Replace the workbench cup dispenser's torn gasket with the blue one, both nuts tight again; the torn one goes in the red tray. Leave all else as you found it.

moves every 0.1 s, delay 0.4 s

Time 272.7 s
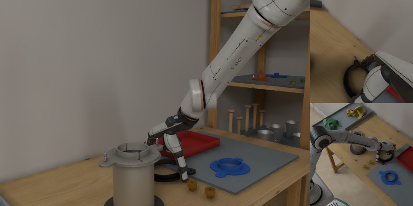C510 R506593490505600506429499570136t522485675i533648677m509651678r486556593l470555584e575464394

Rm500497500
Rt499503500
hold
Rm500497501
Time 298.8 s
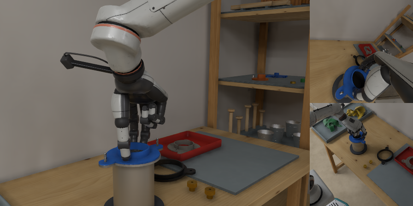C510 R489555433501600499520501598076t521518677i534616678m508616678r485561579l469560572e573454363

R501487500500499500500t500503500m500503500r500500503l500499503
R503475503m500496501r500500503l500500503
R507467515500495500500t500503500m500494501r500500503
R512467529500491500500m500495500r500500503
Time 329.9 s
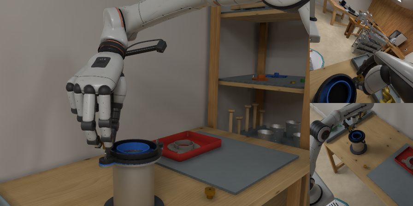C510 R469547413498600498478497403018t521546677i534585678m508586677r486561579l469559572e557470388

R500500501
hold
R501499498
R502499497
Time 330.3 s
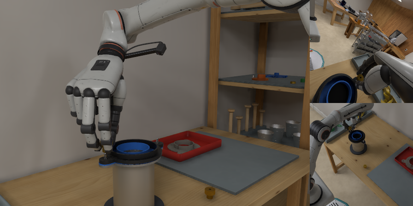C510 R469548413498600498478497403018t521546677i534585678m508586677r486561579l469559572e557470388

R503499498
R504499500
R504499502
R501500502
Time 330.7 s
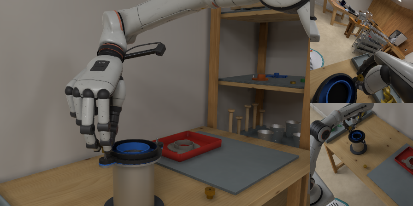C510 R469549413498600498478497403018t521546677i534585678m508586677r486561579l469559572e556470389

hold
R500500499
R501501498
R502503498
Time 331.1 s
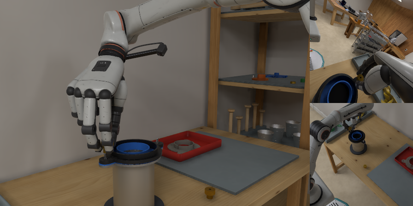C510 R469549413498600498478497403018t521546677i534585678m508586677r486561579l469559572e557469388

R502505499
hold
hold
R501500500
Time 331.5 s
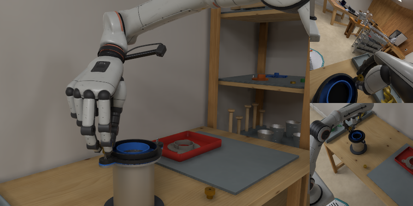C510 R469549413498600498478497403018t521546677i534585678m508586677r486561579l469559572e557470389

R501497500
R501495500
R502493500t503514496m500496499
R502492500
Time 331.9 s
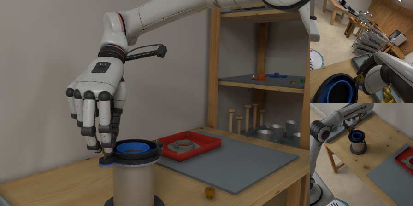C510 R469549413498600498478497403018t521546677i534585678m508585677r486561579l469559572e557470388

R501494500
R501496500
hold
hold
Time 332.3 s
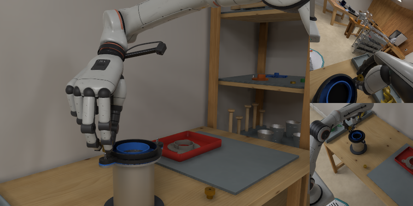C510 R469548413498600498478497403018t521546677i534585678m508586677r486561579l469559572e557470388

hold
R502501500
R502503500
R502503500
R501502501
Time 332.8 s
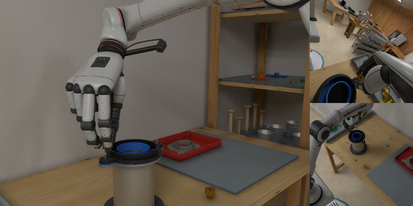C510 R469547413498600498478497403018t522546677i534586678m508586678r486561579l469559572e557470388

R500501502
R498500502
R498500500
R499500497
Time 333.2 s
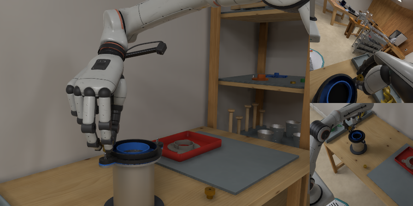C510 R469548413498600498478497403018t522546677i534586678m508586678r486561579l469559572e557470388

R501499495
R503498495
R505498497
R506498499t501513497i499491497
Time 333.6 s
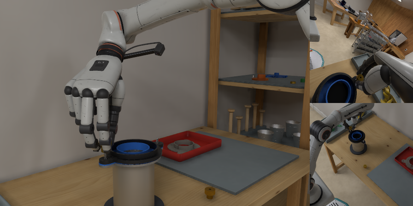C510 R468549413498600498478497403018t522546677i534586678m508586678r486561579l469559572e556471389

R506499501
R505499503
R503499504
R501499504
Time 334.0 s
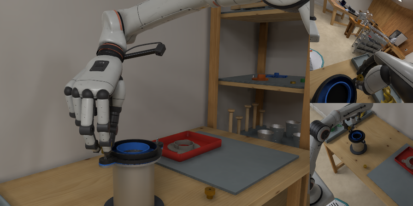C510 R469549412498600498478497403018t522546677i534586678m508586678r486561579l469559572e557470388

R500499504
R498499503
R497499501
R498499499
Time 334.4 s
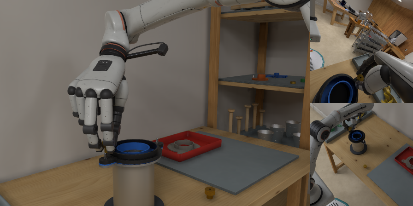C510 R470549413498600498478497403018t521546677i534585678m509586678r486561579l469559572e557469388

R501501497
R504502496
R503503497
R502504499
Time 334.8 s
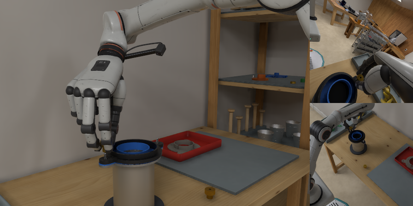C510 R468549414498600498478497403018t521546677i534585678m509586678r486561579l469559572e556471389

R501504500
Rt503514496
hold
hold
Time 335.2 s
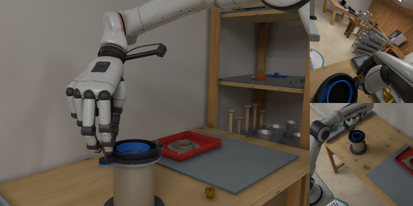C510 R469549413498600498478497403018t521546677i534584678m508585677r486561579l469559572e557470389

R501501499
R501499499
R501497499
R502496499
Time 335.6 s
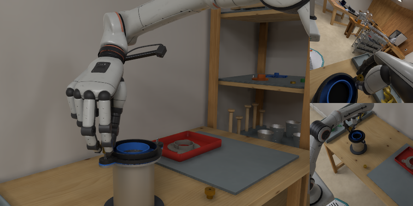C510 R469549413498600498478497403018t521546677i534585678m508585677r486561579l469559572e557470389

R502496499
hold
hold
hold
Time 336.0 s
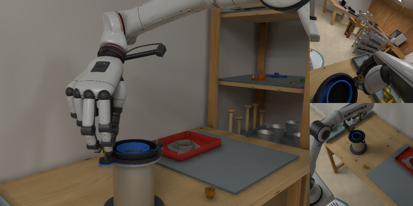C510 R469549413498600498478497403018t521546677i535585678m508586678r486561579l469559572e557470389

R500499499
R499499499
R499501499
R501502499
R501502500
R500500501
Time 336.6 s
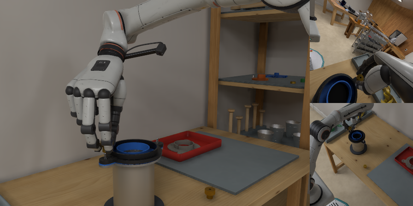C510 R469548413498600498478497403018t521546677i535585678m508586678r486561579l469559572e557470388

R500501500
R501500498
hold
R503499498
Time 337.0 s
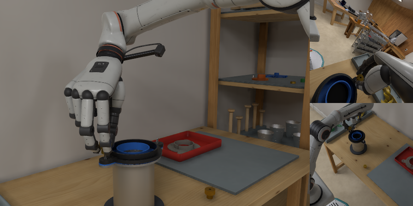C510 R468549412498600498478497403018t521546677i535585678m508586678r486561579l469559572e556470389

R504499500
R503499501
R501499502
R500500501
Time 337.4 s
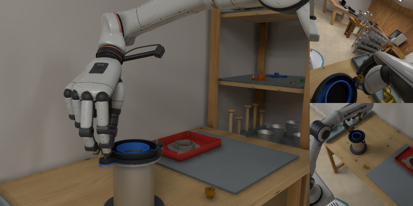C510 R468550412498600498478498403018t521546677i535585678m508586678r486561579l469559572e556470389

hold
R501501499
R502502499
R502503499t500510497i498494498
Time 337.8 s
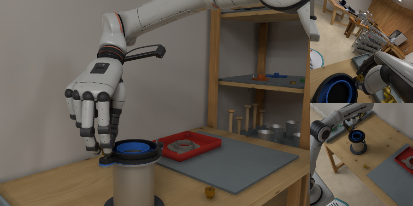C510 R468550413498600498478497403018t521546677i535585678m508586678r486561579l469559572e556470389

Rt501510497m500497499
hold
Ri499495499
hold
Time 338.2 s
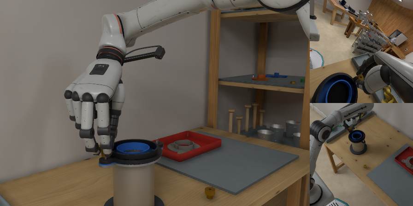C510 R468551413498600498478497403012t522551676i534583677m508584677r486561579l469559572e556470389

hold
R501500499t501508498i499496499
R501499498t501503500i500499500m500499500
R502498499t500499500i500500499m500501500
R502496500i500501500m500502500
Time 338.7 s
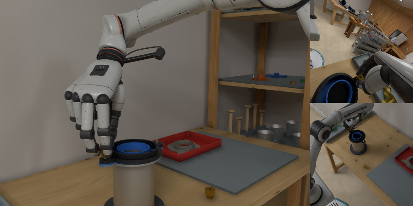C510 R468551413498600498478498403012t521550676i534583678m508583677r486561579l469559572e556470389

Rt501501500i499499500m501502501r500496515l501496512
Rt502510498i499495499m501498500r500496513l501496511
Rt502519495i498490497m500493498r500499505l501499505
R501499500t503525491i498487495m499489495r500500496l501501496
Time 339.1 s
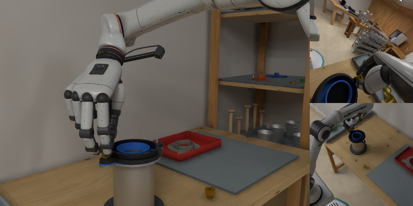C510 R468550412498600498478498403015t520548676i534584678m508584677r486561579l469559572e556470389

Rr500500496l501501496
Rt503525491r500501496l501501497
Rr500501496l500501497
Rr500501496l500501497
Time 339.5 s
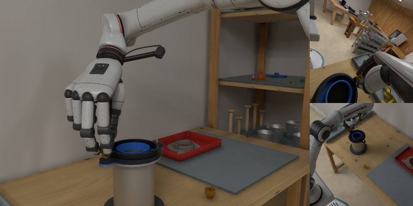C510 R468550413498600498478497403013t521550676i534584678m509584677r486558590l470556581e556470389

Ri496486495r499501496l500501497
hold
Ri496485495r499501497l500501498
R501500500500502500500
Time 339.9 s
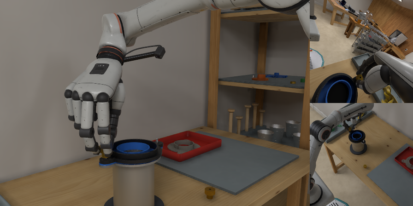C510 R468550413498600498478497403014t521549676i535585678m508584677r486558584l470558576e556470389

R502500500500511500500r500502498l500501499
R502500499500523501500
R503500499500535501500
R503499499500543501500
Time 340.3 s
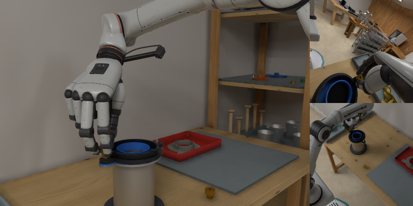C510 R468550413498600498478497403015t520549677i535586679m508585677r486559581l469559573e556470389

R503499499501545501500
R503499499501546501500
R503498499501544502500
R502499499502539502500
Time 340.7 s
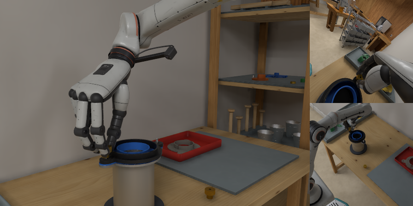C510 R467551414499600498442498419009t518552675i534583678m508581676r486561579l469560572e564464384

R502499499502534501500
R501499498502529501500
R501499499502525501500
R501500499502522501500
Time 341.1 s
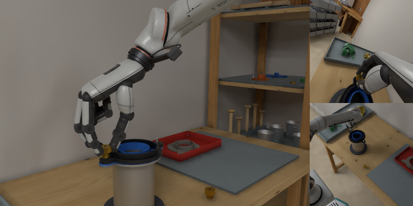C510 R468551417498600499404498471010t519552676i535585678m508581676r486561579l469560572e579453371

R501500499502520500500
R501500499501518500500
R500500499501517500500t503524492
R500500499501517500500
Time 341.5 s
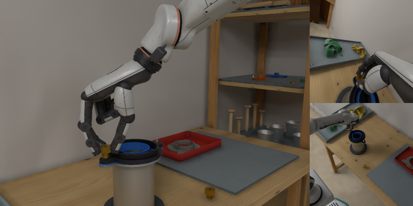C510 R469550419498600500401498513012t519551676i535586679m508582676r486561579l469560572e588450362

R500500499501517500500
R501500500501517500500
R500500500501518499500
R500500499501520499500
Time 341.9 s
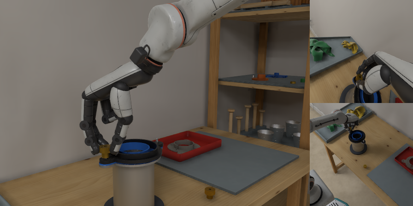C510 R470550419498600501408498540014t519549676i535587679m507582676r486561579l469560572e591449359

R500501500501523499500
R500501500501528499500
R500500500501532500500
R500500500501537500500
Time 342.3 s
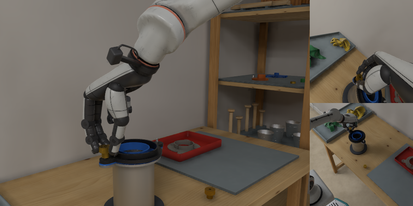C510 R471550420499600502422498562014t519549677i535587679m507583676r486561579l469560572e591449357

R499500501501542499500
R499500501500544498500
R499500502500545498500
R500500502500545499500
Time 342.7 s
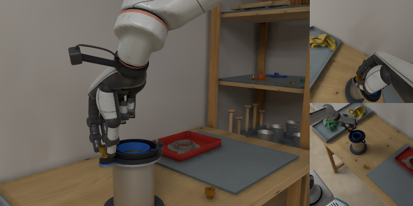C510 R473550420499600502456498590015t519549677i535587679m507583677r486561579l469560572e586450357

R500500502500545499500
R500500503500545498500
R500500503500543498500
R501500502500536499500
